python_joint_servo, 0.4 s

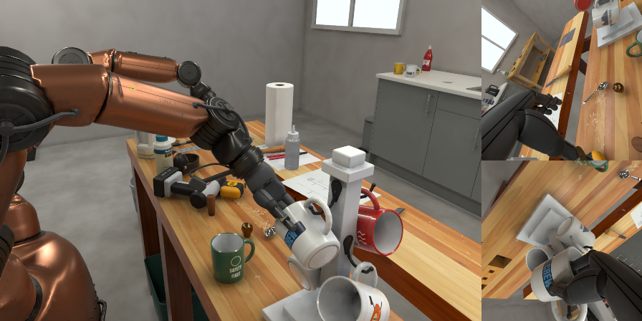R joints 16 17 21 101 -78 55 -33, 518 -367 266, 16 -92 -35, 59 37 -72, 0, tips 14 35 104, 17 46 105, 2 44 105, -10 48 102. L joints 12 36 24 72 -15 47 -33, 610 140 232, 0 0 -100, -76 64 0, 81, tips 13 10 103, 18 -89 104, 3 -89 105, -11 -90 102. Torso joints 120. Camera 230 -792 597, 39 84 -39, 91 -42 -1
right.servo_j([0.288, 0.297, 0.371, 1.760, -1.362, 0.963, -0.576])
right.gripper.move(0.000)
right.move_thumb(0.014, 0.035, 0.104)
right.move_index(0.017, 0.046, 0.105)
right.move_middle(0.002, 0.044, 0.105)
right.move_ring(-0.010, 0.048, 0.102)
left.servo_j([0.202, 0.631, 0.417, 1.258, -0.258, 0.812, -0.575])
left.gripper.move(0.081)
left.move_thumb(0.013, 0.010, 0.103)
left.move_index(0.018, -0.089, 0.104)
left.move_middle(0.003, -0.089, 0.105)
left.move_ring(-0.011, -0.090, 0.102)
torso.move(0.120)

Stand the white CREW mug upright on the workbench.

right.servo_j([0.272, 0.306, 0.390, 1.677, -1.222, 1.129, -0.891])
right.move_thumb(0.018, 0.068, 0.083)
right.move_index(0.016, 0.023, 0.093)
right.move_middle(0.004, 0.035, 0.099)
right.move_ring(-0.010, 0.042, 0.100)
left.servo_j([0.203, 0.630, 0.418, 1.260, -0.258, 0.812, -0.576])
